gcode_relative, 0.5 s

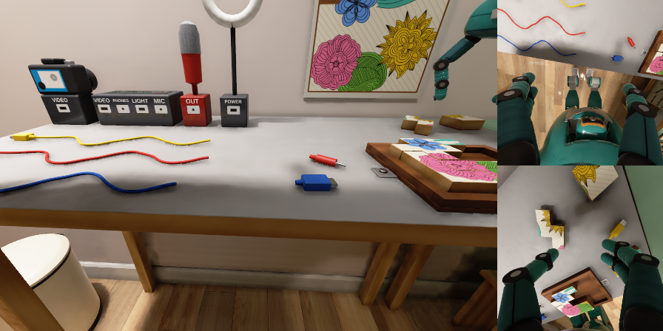R 540 -436 863, 0 0 -100, -61 -80 0, 64, tips 0 -41 146, 12 40 147, -12 40 147. L 369 49 1019, 0 0 -100, 0 -100 0, 126, tips 0 75 145, 12 -74 147, -12 -74 147. Base. Camera 183 -6 909, 89 -6 -45, -7 -100 0

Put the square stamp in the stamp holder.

T1 G91 G1 X16.3 Y-21.8 Z-1.0 A0.3 B0.3 C-19.1 S64.8
T1 M100 (middle) 0.0 1.3 0.0
